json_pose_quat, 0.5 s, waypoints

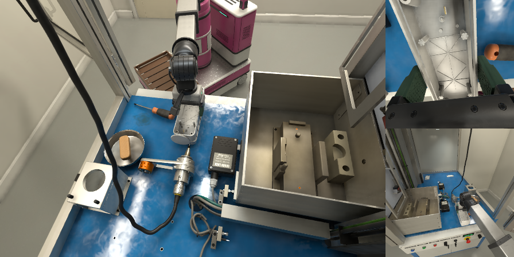R 470 802 62, 8 8 -99, 71 -70 0, 81. Camera 669 1235 697, -22 -48 -85, -83 55 -9
{"arm": {"position": [0.470, 0.802, 0.062], "rotation": [0.023, -0.921, -0.386, -0.055], "gripper": 0.081}}

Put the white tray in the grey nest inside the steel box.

{"arm": {"position": [0.449, 0.822, 0.213], "rotation": [0.071, -0.908, -0.376, -0.168], "gripper": 0.071}}
